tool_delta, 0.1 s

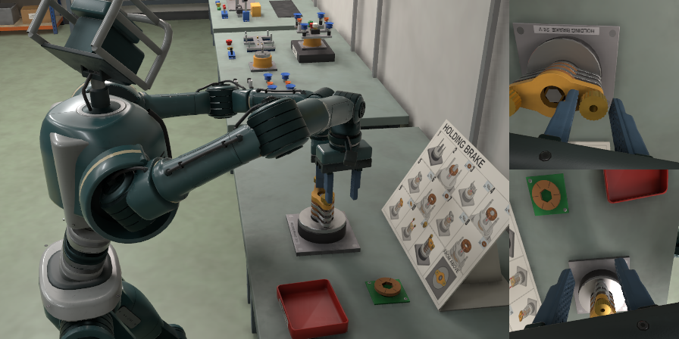R 182 675 1183, 0 100 1, -97 0 -24, 47. L 156 744 1390, 1 100 1, 10 -1 99, 37. Base. Camera 883, -1 46 89, 100 1 0

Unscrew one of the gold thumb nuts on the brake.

R500500500 L500500500501501555500 B500500500
